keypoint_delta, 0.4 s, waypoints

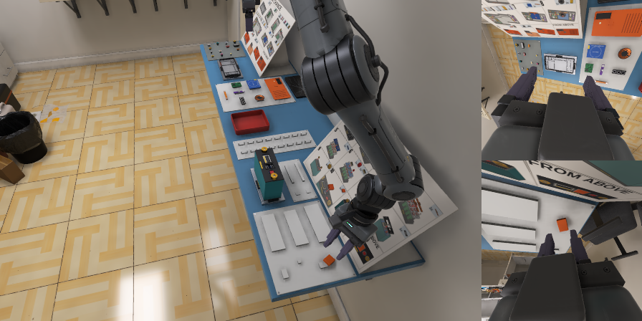R 248 736 369, -27 94 -18, 61 2 -80, 34. L 31 507 1283, 4 93 36, 4 36 -93, 94. Base. Camera 1622, 0 73 68, 100 0 0

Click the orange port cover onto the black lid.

R501525499498498492504499497 L500500500500500500500500500
